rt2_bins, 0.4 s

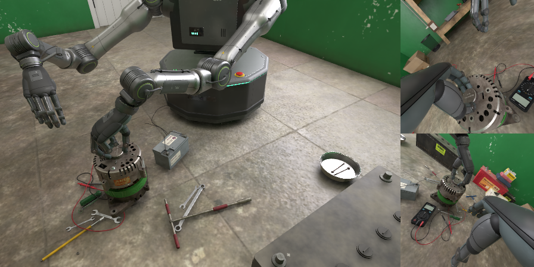R 679 -429 292, 0 1 -100, 71 70 0, 114, tips 18 -13 147, 25 124 148, 5 125 149, -15 125 145, -33 123 122. L 771 -162 240, 0 2 -100, -58 81 2, 34, tips 18 -29 148, 29 -81 149, 8 -80 149, -12 -51 67, -26 -50 60. Camera 1265 258 761, -76 -21 -62, -24 97 -3

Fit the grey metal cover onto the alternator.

0 128 128 128 128 128 128 0 128 128 128 128 128 128 128 128 128 128 128 128 128 128 128 129 128 123 128 128 128 213 128 128 128 128 128 128 128 128 128 128 128 128 128 128 128
